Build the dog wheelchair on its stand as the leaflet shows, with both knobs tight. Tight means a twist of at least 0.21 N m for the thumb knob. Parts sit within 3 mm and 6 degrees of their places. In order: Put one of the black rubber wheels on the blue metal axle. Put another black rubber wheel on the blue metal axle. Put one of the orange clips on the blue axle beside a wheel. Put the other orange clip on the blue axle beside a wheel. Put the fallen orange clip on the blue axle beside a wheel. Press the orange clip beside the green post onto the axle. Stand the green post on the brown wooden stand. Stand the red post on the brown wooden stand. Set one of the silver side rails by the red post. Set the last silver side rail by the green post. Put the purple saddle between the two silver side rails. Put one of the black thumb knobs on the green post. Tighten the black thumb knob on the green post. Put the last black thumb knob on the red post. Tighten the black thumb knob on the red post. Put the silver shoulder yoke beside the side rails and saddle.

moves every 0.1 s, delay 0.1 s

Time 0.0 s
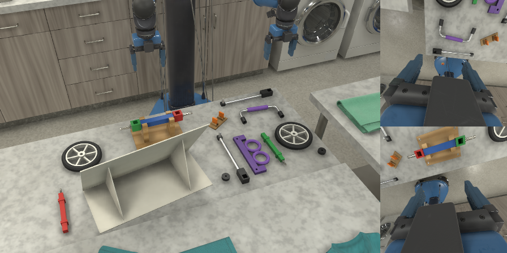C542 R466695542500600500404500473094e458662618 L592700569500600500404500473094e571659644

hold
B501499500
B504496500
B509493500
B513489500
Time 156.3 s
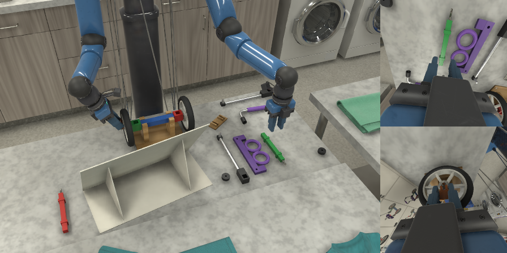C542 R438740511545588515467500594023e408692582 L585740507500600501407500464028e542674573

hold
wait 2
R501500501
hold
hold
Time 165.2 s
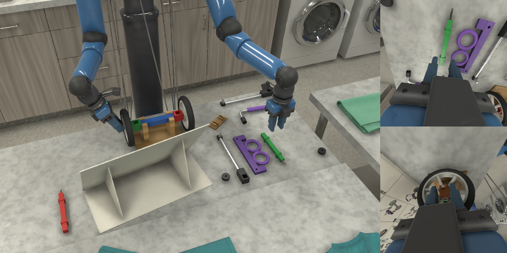C542 R439744511549587504467514593030e408692589 L585740507500600501407500464028e542674574

hold
hold
hold
R500500501
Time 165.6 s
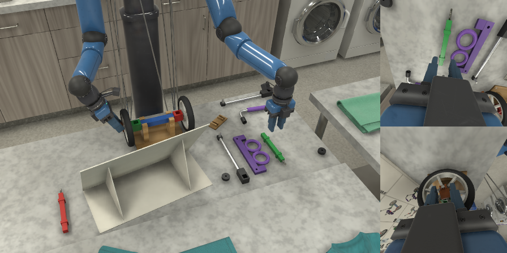C542 R438744511549587504467514593030e408692589 L585740507500600501407500464028e542674573

R500500501501500501500
R500500500502500501500
R500500500502500501500
R500500500503500501500
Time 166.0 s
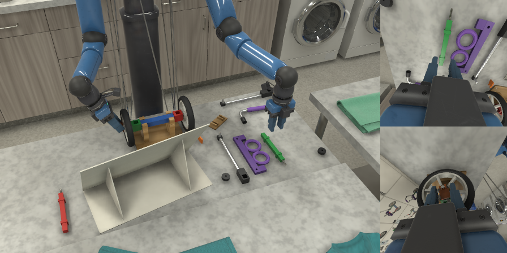C542 R438744512548588506467512594030e408692588 L585740507500600501407500464028e542674573

R500499500504500501500
R500499500504500501500
R500499500504500501500
R500499499504500502500
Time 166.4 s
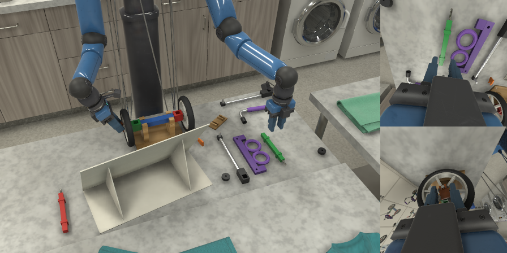C542 R438744512546588511467506594030e408692586 L585740507500600501407500464028e542674573

R500499499504500502500
R500500500505500502500
R500500500505500501500
R500499500505500501500
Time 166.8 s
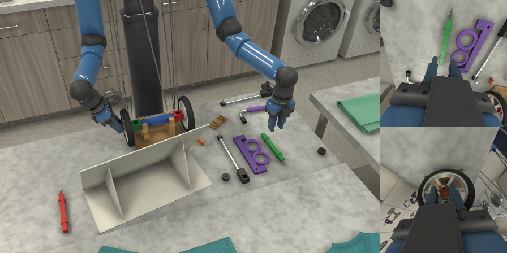C542 R439743511544588517467498594030e408692582 L585740507500600501407500464028e542674573

R500500500504500502500
R500500500504500502500
R500500500504500501500
R500499499503500501500
